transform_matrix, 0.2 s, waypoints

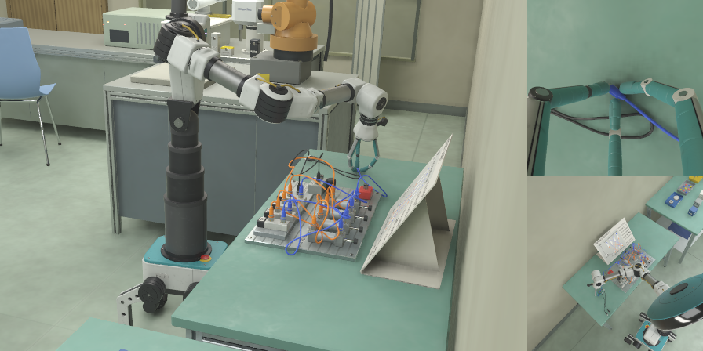R 632 6 17, -10 32 -94, 28 -90 -34, 14, tips 0 -14 200, 12 6 199, -11 6 199. Base. Camera 683 -2142 787, -17 92 -36, 98 19 3
matrix: 0.954 0.281 -0.103 0.632 0.299 -0.897 0.325 0.006 -0.001 -0.341 -0.940 0.017; gripper: 0.014; thumb: 0.000 -0.014 0.200; index: 0.012 0.006 0.199; middle: -0.011 0.006 0.199
base: 0.000 0.000 0.000

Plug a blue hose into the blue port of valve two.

matrix: 0.954 0.280 -0.102 0.631 0.298 -0.898 0.324 0.009 -0.001 -0.340 -0.940 0.013; gripper: 0.015; thumb: 0.000 -0.015 0.200; index: 0.013 0.007 0.199; middle: -0.012 0.007 0.199
